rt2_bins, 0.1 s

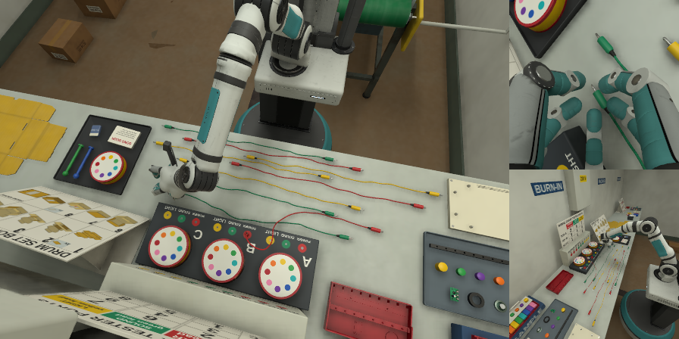R 602 -271 56, -8 -69 -72, 17 71 -69, 32, tips 0 -28 146, 21 -7 145, 13 18 145, -13 18 145, -21 -7 145. Base. Camera 808 116 819, -37 -15 -92, -24 97 -6

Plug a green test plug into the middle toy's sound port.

0 129 128 127 126 129 130 210 128 130 127 122 131 125 124 123 125 132 122 125 135 130 125 128 128 128
